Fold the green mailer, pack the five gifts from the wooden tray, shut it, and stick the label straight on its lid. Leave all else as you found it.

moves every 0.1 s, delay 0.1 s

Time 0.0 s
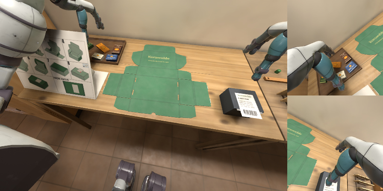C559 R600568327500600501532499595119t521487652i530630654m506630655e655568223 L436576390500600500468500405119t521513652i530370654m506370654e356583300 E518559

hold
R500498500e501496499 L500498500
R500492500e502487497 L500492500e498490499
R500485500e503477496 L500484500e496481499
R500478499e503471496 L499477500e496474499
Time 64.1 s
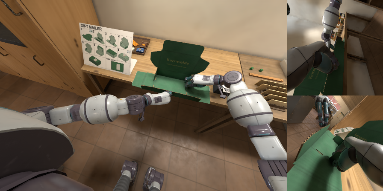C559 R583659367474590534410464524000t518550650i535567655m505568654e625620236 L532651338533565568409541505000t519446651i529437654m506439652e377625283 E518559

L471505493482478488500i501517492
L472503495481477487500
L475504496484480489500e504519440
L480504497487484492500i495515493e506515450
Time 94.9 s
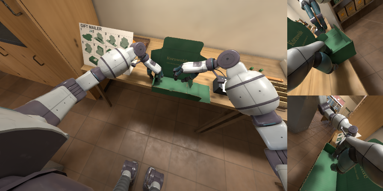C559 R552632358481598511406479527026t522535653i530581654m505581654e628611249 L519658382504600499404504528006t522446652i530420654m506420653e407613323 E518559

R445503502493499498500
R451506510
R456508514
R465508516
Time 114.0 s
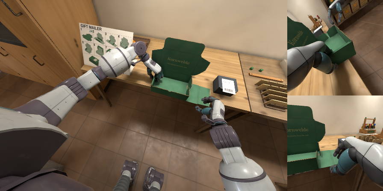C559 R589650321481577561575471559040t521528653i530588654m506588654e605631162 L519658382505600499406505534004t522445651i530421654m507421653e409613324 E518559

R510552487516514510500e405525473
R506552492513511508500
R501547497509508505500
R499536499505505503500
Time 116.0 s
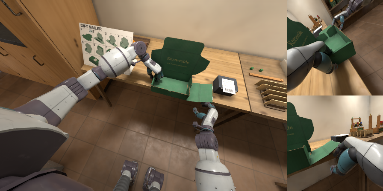C559 R595665325492564576582461541039t521528653i530588654m506588654e567644158 L519658382505600499406505534004t522445651i530421654m507421653e409612324 E518559

R496475503495493484500e538490501
R494476504495492484500e540489503
R491476506495492485500e540488506 Lt504478490
R488477507495491486500e539488509
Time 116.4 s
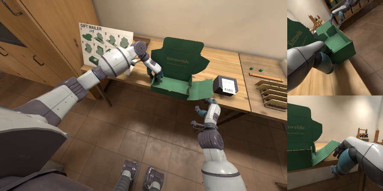C559 R592654326501571571565446553039t521528653i530588654m506588654e585639159 L519658382505600498406505534004t522445651i530421654m507421653e409612324 E518559

R485479507495491487500e538488512
R483481507495491487500e538488514
R482482508495489487500i501501500
R481485508495488488500
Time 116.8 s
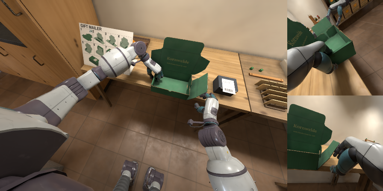C559 R587647328506574567550440563039t521528653i530588654m506588654e595636163 L519658382505600499406505534004t522445651i530421654m507421653e409613324 E518559

R481487508495487489500
R481490507494486490500
R483491506494486491500i500501501
R486493505493487492500
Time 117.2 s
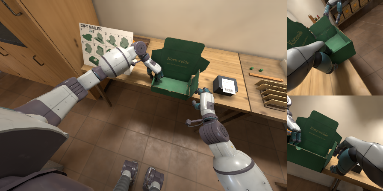C559 R579641331506579561525439575040t521528653i530589655m506588654e615627173 L519658382505600499406505534004t522445651i530421654m507421653e409612324 E518559

R489494505492487494500
R491494505491485496500i500499500
R491495506490482497500
R491496506489480498500
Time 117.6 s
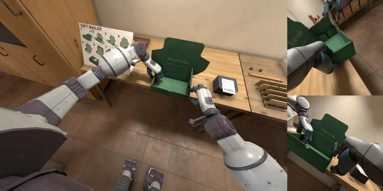C559 R575639333502585552504448585039t521528653i529586655m506588654e633615183 L518658383504600499406505534004t522445651i530422654m507421653e409612324 E518559

R494498508488477499500i501502500e545449533 L500508499500500501500
R496500509488475499500i501503500e538452532
R499501510489475499500e530459531
R500502510490476499500i501504500e522467530
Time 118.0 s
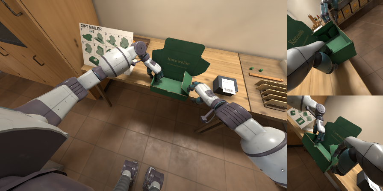C559 R572639335491592537475462589039t521528653i529587654m506588654e648597196 L519658382504600498406505534003t522445651i530422654m507421653e409612324 E518559

R502503512491476498500e516475530
R503503514493476498500e510482532
R504505515494475497500i501503501e507486535
R504505517494475497500
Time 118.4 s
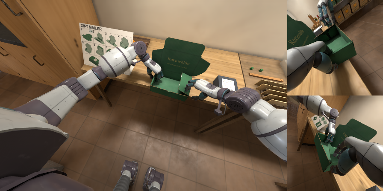C559 R573640338484596524445472579039t521528653i530588654m506588654e653588208 L519658382504600499406505534004t522445651i530422654m507421653e409612324 E518559

R504506521493473495500i500503501
R504507523494472495500
R503507524495474495500
R502509523495478494500
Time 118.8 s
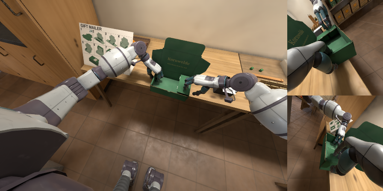C559 R575642346484598511418481554040t521528653i530590655m506587654e650589226 L519658382504600499406505534004t522445651i530422654m507421653e409612324 E518559

R502510522496482494500i499498500
R503512521497486495500m500502501
R503514518499492500500
R503516516501496505500m499502502
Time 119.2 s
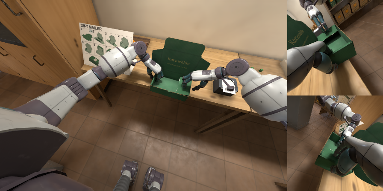C559 R576644353487599506408486537040t521528653i530589655m506588653e645592239 L519658382504600499406505534003t522445651i530422654m507421653e409612324 E518559

R503517514502499508500m499502502
R503517514503499509500
R502516514503499509500
R501514513502499508500m500499500
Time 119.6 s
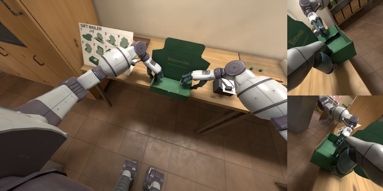C559 R576649358474596509410472533042t521527653i530589655m505590655e641598241 L519658382504600499406505534003t522445651i530422654m507421653e409612324 E518559

R501509509501500504500i500499499m500498499
R500506504
Rm500498499
hold
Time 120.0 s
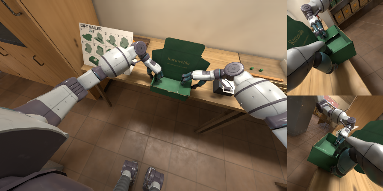C559 R576650360470595510411469533044t522526653i530589654m505590655e639600242 L519658382504600499406505534004t522445651i530422654m507421653e409612324 E518559

Rt500508499i500495500m500496499
R500506502499501497500t501517497i500490498m501493498
R500508502497501493500t502526493i500484496m501490497
R499509502496501490500t502527493i500484496
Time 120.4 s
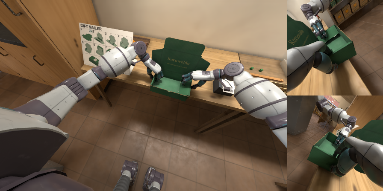C559 R577651360475596509410473534031t523532652i530583653m506584653e640599242 L518658382504600499406504534004t522445651i530422654m507421653e409612324 E518559

R497509502496501490500t501525493i500486496m500493498e502490511
R495508502496501491500t501522494i500489497m500495499
R495507502497500492500
R494508502497500493500t501519495i500492498m500497500
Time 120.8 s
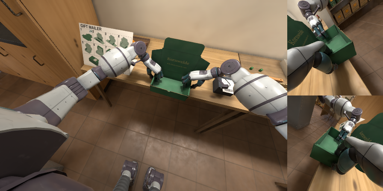C559 R578653360488599505407487536016t522539651i530575652m506577651e641595246 L518658383504600499406504534004t522446651i530422654m507421653e409612324 E518559

R495509502498500494500
R496510501498500495500
R496511501498500496500t502520494
R497512501498499497500i499492498 L500508500
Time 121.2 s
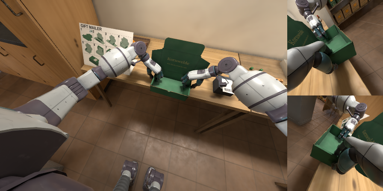C559 R578653361495600502407495536016t522539651i530575652m506576652e641593248 L519658383504600499406504534004t522445651i530422654m507421653e409612324 E518559

R498512501498499497500
R499513500
hold
R500514500499500501500
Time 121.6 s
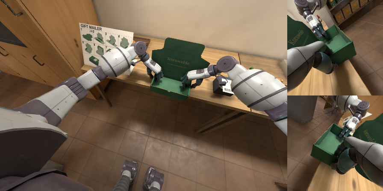C559 R579653361497600501407497535016t522540651i529575652m506576652e641593249 L519658383504600499406505534004t522445651i530422654m507421653e409612325 E518559

R501515500
R501515499500501501500
R501516499
R502517499
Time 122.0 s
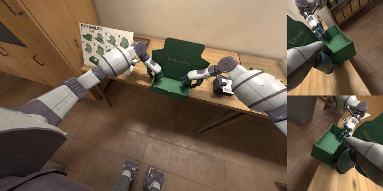C559 R579653360495600502407495536015t522541651i529576652m506577652e641594248 L519658383504600499406505534004t522445651i530422654m507421653e409612325 E518559

R501517500499500501500
R501517500 Lt505477490i500510497
hold
hold
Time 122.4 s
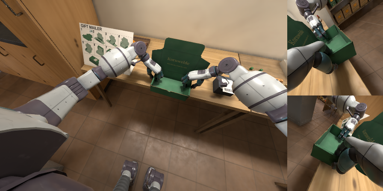C559 R579653361494600503407493536015t522541651i529576652m506577652e641594248 L519658383504600499406505534004t522445651i530422654m507421653e410612325 E518559

R501512500499500499500
R501508500
R501505500
R501503500
R502503500
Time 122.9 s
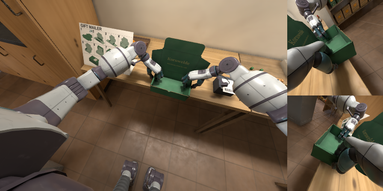C559 R579653360494600502407494536015t522542651i529577653m506578652e641593247 L519658382504600499406505534004t522445651i530421654m507421653e409612324 E518559

R503503500t502520493i500486496m500493498
hold
R503503500
hold
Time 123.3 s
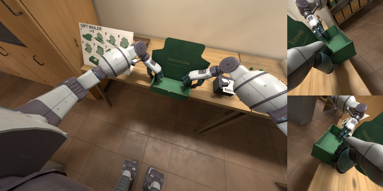C559 R580653360494600502407494536015t522543651i530577653m506578653e642593247 L519658382504600499406505534004t522445651i530421654m507420653e409612324 E518559

hold
hold
R502502500500500502500
R503502500502500505500
R503502500502500507500
